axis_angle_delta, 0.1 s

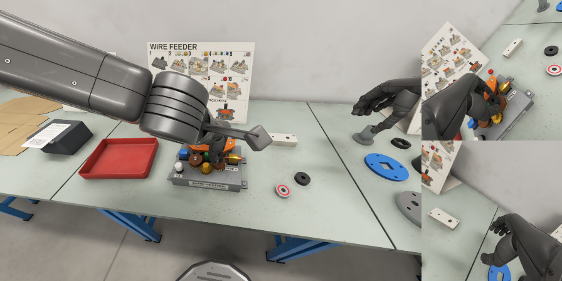R 527 -348 153, 1 14 -99, 100 4 2, 58, tips 15 11 124, 21 83 126, 4 83 125, -12 84 122, -27 85 109. L 406 32 100, 0 -1 -100, -96 28 0, 10, tips 15 -29 124, 15 -64 126, 7 -45 63, -10 -41 57, -22 -41 51. Base. Head 8 35. Camera 169 11 396, 69 11 -71, 14 -99 -3

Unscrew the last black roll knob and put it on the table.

right position: -0.1 -0.1 0.0; gripper: 5.8; thumb: 0.0 0.0 0.0; index: 0.0 0.0 0.0; middle: 0.0 0.0 0.0; ring: 0.0 0.0 0.0; little: 0.0 0.1 0.0
left position: -0.1 0.0 0.0; rotation: 0.02 0.00 1.00 28.2; gripper: 0.0; thumb: 0.1 -1.5 -0.4; index: 0.3 1.7 -0.5; middle: 0.0 0.0 0.0; ring: 0.0 -0.2 -0.1; little: 0.0 0.0 -0.1
base: 0.0 0.0 0.0
